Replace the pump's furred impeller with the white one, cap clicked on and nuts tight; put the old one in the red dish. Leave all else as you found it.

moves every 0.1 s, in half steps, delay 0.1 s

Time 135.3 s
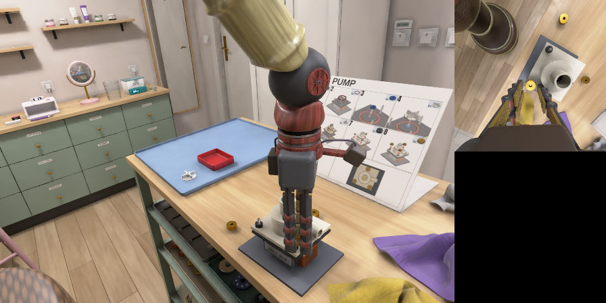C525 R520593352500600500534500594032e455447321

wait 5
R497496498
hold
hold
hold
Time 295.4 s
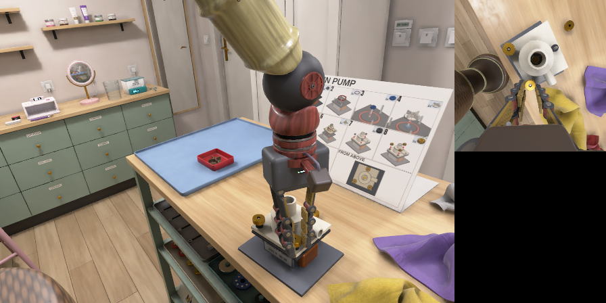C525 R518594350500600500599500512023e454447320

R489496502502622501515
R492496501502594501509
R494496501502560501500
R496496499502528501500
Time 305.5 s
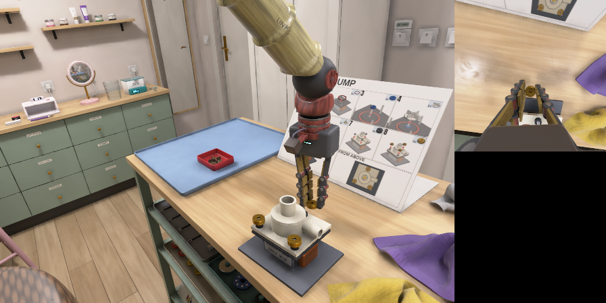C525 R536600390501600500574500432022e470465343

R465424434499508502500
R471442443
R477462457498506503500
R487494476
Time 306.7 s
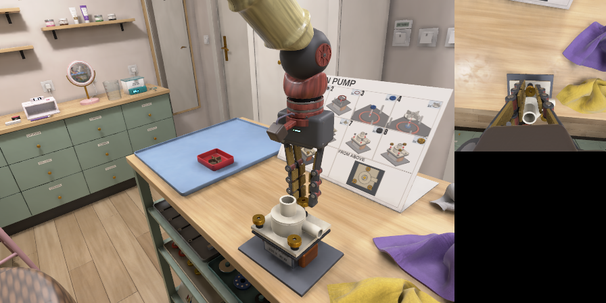C525 R529589377500600500569500428022e460452333

hold
hold
hold
R500504500
R502512501
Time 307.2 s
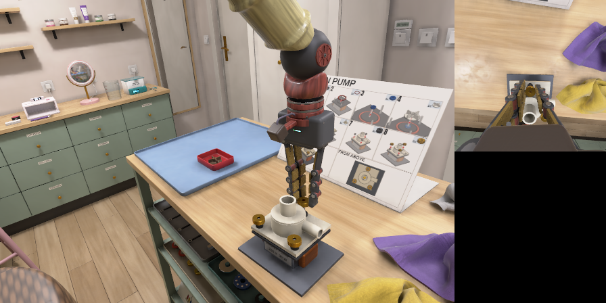C525 R529589377500600500569500428022e460452333

R500518500
R500516500
hold
R500500500
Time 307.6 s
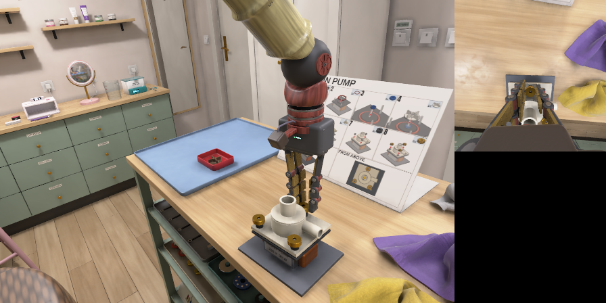C525 R529593377500600500569500428022e462454334

hold
hold
R501500498501534498500
R502498497503568500500
R503498495503588500500
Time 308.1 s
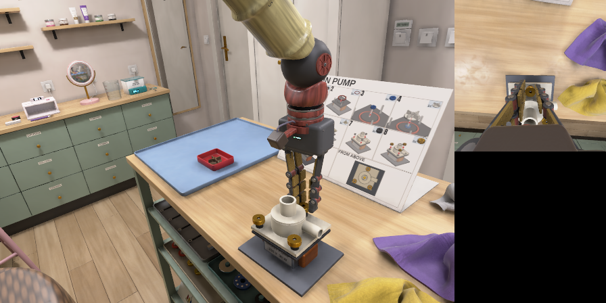C525 R529593377500600500569500427022e462454334

R503498495503588500515
R501498496503572500510
R502498497503544500500
R503498502501488498500
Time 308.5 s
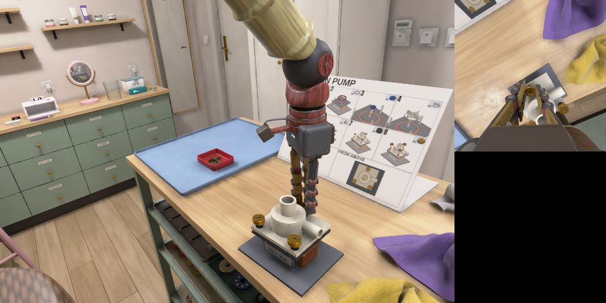C525 R529593376500600500512500401022e462454333

R504498505501434498500
R498496506500404500500
R495494504498400499500
R495496504500414497500
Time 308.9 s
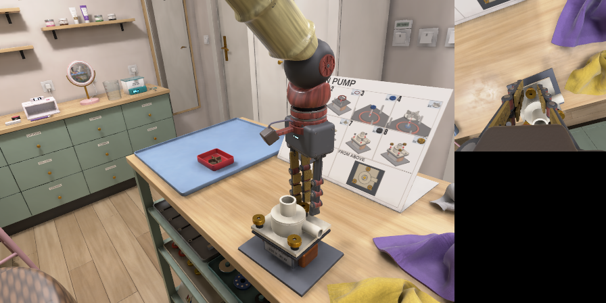C525 R530593377500600500535500406032e462455334

R493496503501432498486
R494496501500448500500
R497496500500466500500
R500498497500522500500
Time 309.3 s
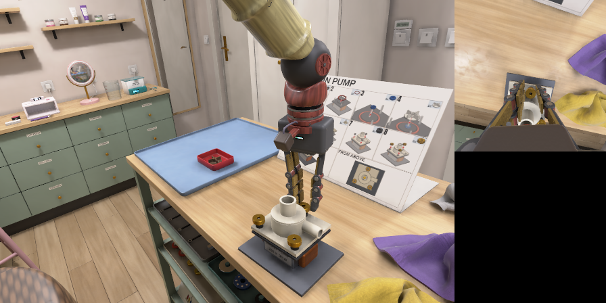C525 R529593378500600500582500442023e462454334

R505498493502580501500
R504498491502614501493
R502498490502618501504
R501498491500604500500
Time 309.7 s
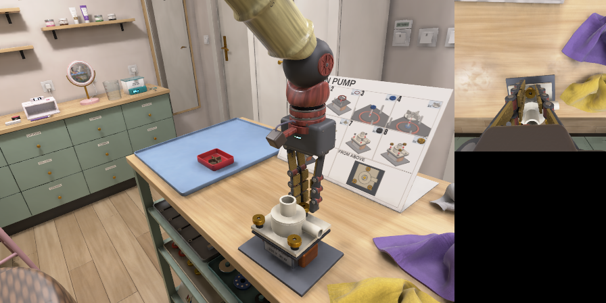C525 R530593377500600500561500421023e462454334

R500498493502586501514
R499498494502564501510
R499496494500538500500
R498496499500478500500
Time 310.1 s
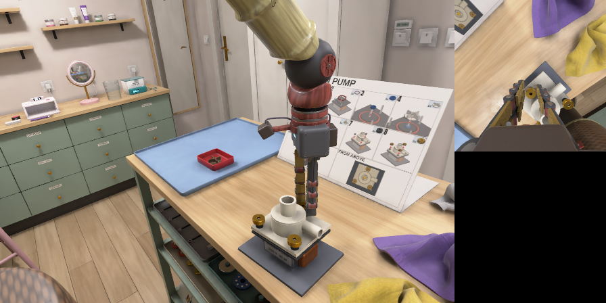C525 R530593376500600501493501400031e462454333

R497496505500420500500
R496498509498386499500
R496498509500382497500
R494496505498396499500
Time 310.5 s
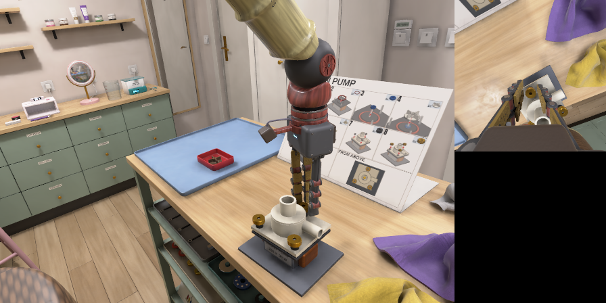C525 R530593377500600500532500405033e462455334

R494496501500414500486
R494496501500436500500
R496498499500462500500
R500496497500522500500
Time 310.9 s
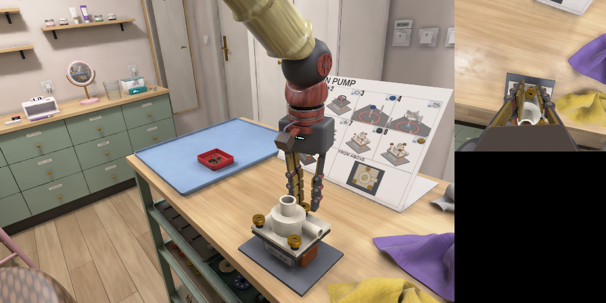C525 R529593378500600500582500442023e462455334

R505496493500580500492
R504496491502614501500
R504496488502618501500
R502496490502604501504
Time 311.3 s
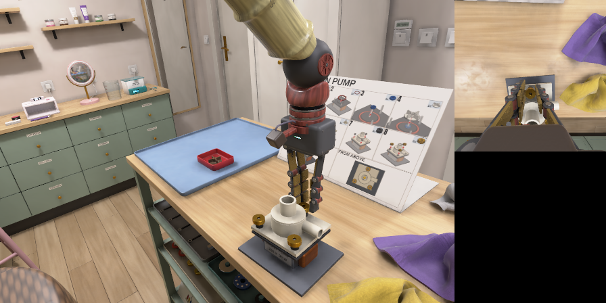C525 R530593377500600500553500415022e462455334

R499496492500586500515
R497496493500566500510
R498496496500540500500
R499496502500478500500
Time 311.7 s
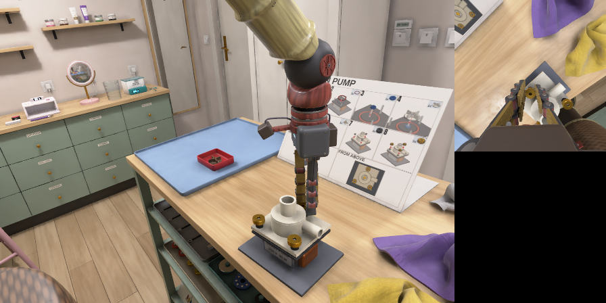C525 R530593376500600500497500400022e462454333

R498496506500418500500
R496498509500384500500
R494498508500382500500
R494498505498396499500
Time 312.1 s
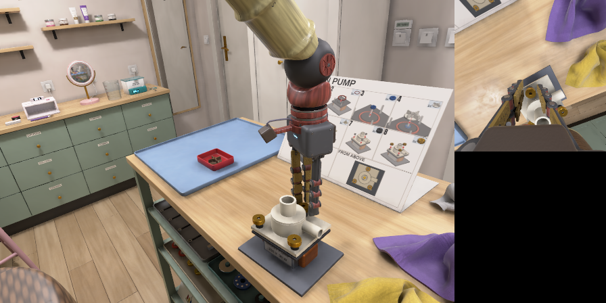C525 R530593376500600500522500403032e462455333

R493496503500414497486
R494496501501436498500
R496496499500462500500
R502498497500522500500
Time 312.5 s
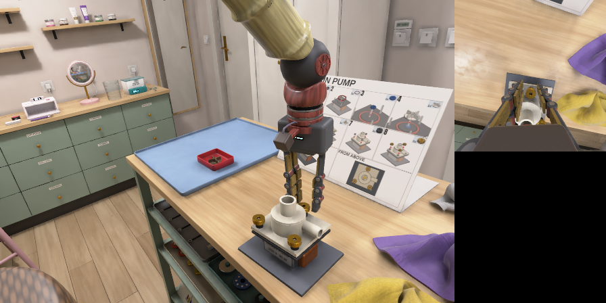C525 R529593378500600500579500439032e461454334

R506498495502582501500
R507496490502614501500
R504496488502618501500
R498496489502604501492
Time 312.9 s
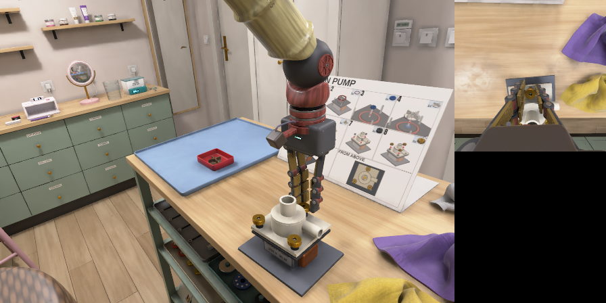C525 R530593377500600500561500421023e462455334

R497496490502586501509
R497496493500564500500
R496496495500538500500
R496496502500478500500
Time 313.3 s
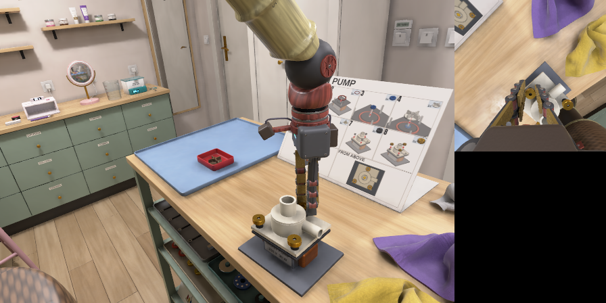C525 R531593375501600500493500400023e462454333

R498496506500420500500
R499498509498386499500
R497498508498382499500
R494498505498396499500
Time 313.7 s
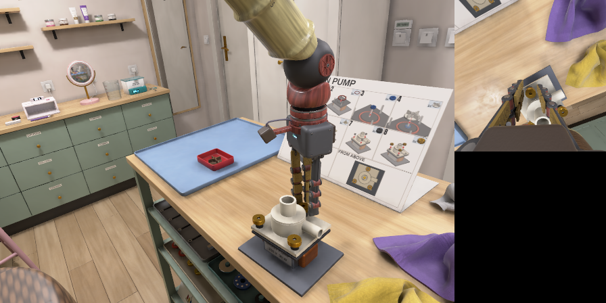C525 R530593377501600500532500405032e462455333

R493496503500414500486
R494496501500436500500
R496496499500462500500
R500496497500522500500
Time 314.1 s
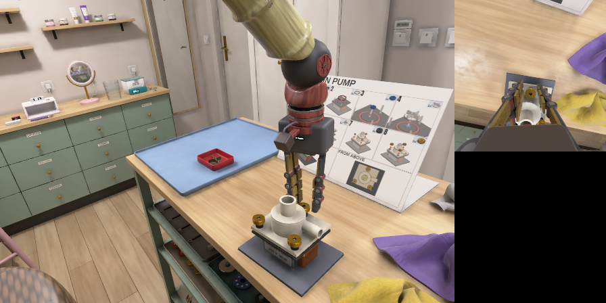C525 R529593378500600500582500442032e462455334

R505496493500580500500
R507496490502614501500
R504498488502618501500
R501498488502604501500
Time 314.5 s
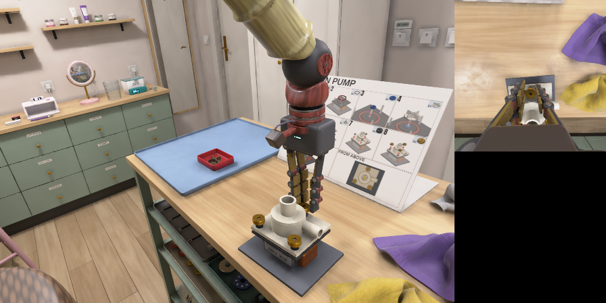C525 R530593377500600500552500415023e462455334

R499498492500586500509
R497498493500564500500
R498498496502546501500
R498498496502526501500
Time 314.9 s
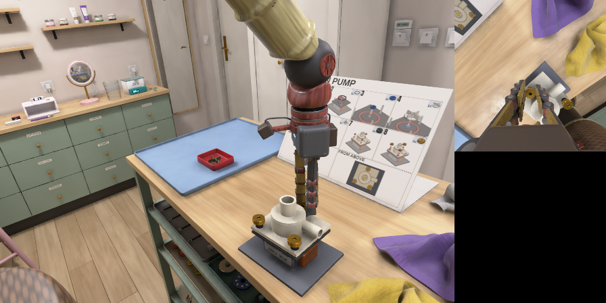C525 R530593375500600500493500400022e462454333

hold
hold
hold
hold
hold
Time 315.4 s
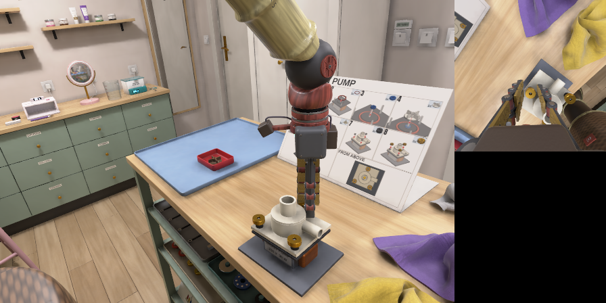C525 R530593375500600500481500402032e462454333

R498496503498452499500
R497496508498406499500
R496496509498380499500
R495498507500382500500
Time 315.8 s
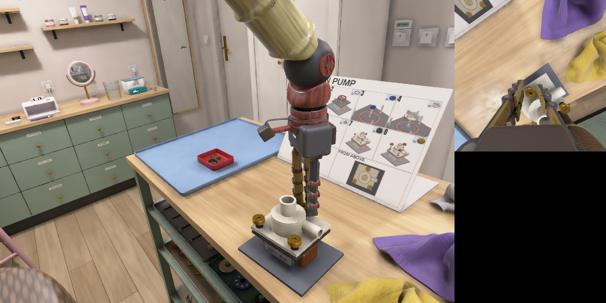C525 R530593376500600500522500402032e462455333

R494498505500396500500
R495496504500416500486
R496496502501436498500
R497496500501462498500
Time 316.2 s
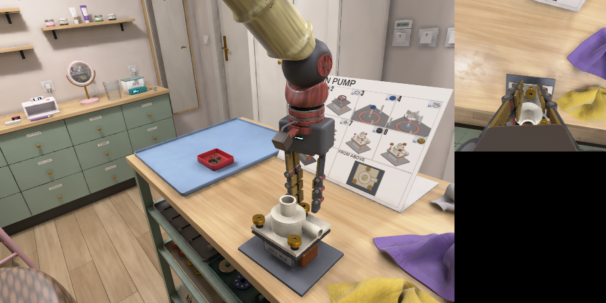C525 R529593378500600500579500439032e462455334

R499498494500522500500
R503496492500580500500
R505498489502614501500
R504498488502618501500
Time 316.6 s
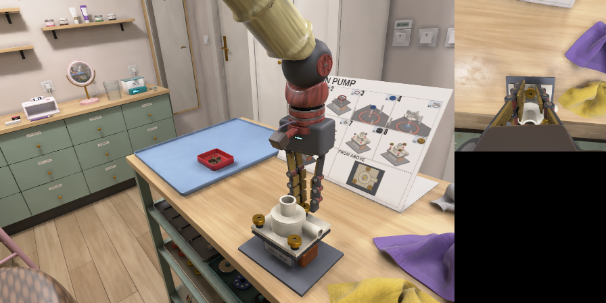C525 R530593377500600500562500421024e462455334

R501496488502604501500
R499496492500586500514
R497496493500564500509
R498496496500538500500
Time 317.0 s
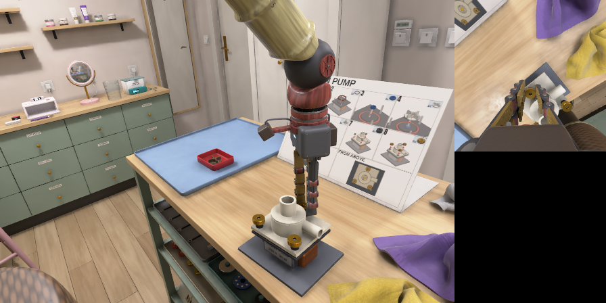C525 R530593376501600500497500400023e462454333

R497496500500478500500
R498498506500420500500
R497498508500386500500
R496498509498382499500
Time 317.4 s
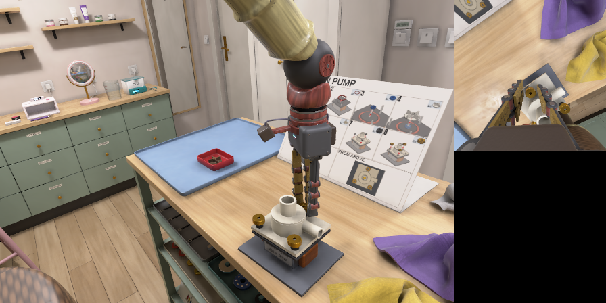C525 R530593376500600500522500402032e462455333

R495496507498396499500
R493496503498414499486
R494496501500436500500
R496496499500462500500
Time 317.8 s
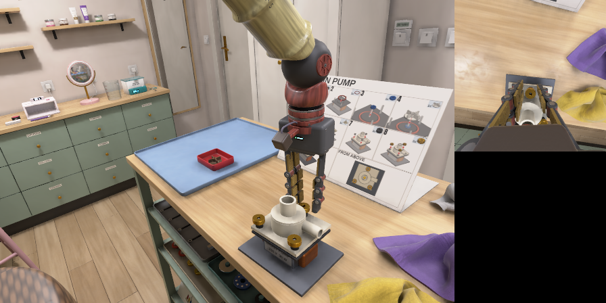C525 R529593378500600500579500439032e462455334

R501496496500522500500
R505498493502580501500
R507498490502614501500
R505498489502618501492
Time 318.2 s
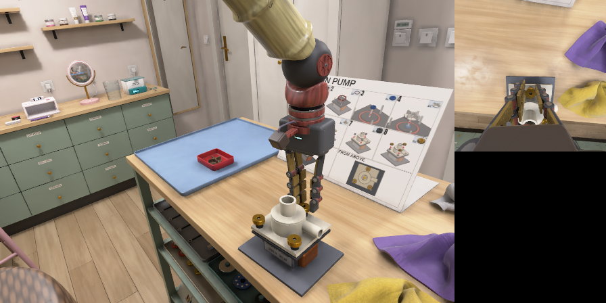C525 R530593377500600500561500421023e462455334

R502498490500604500500
R501496491500586500514
R500496493500564500509
R499496494500540500500
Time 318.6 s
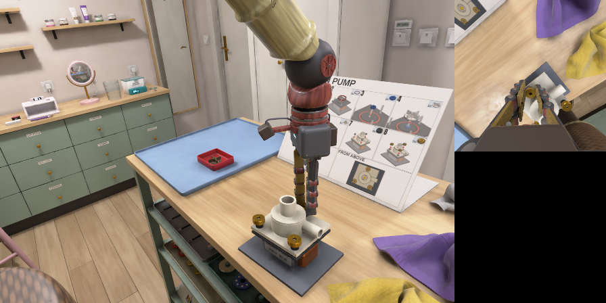C525 R530593376500600500497500400023e462455333

R497496500501478498500
R497498505501418498500
R494498508498386499500
R497498508498382499500
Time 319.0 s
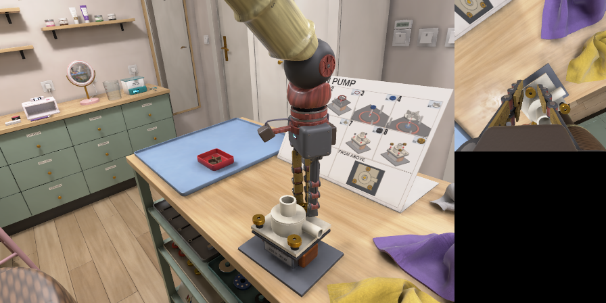C525 R530593376500600501522501403032e462455333

R495496507498396499500
R495496504500414500486
R494496501500436500500
R496498499500462500500
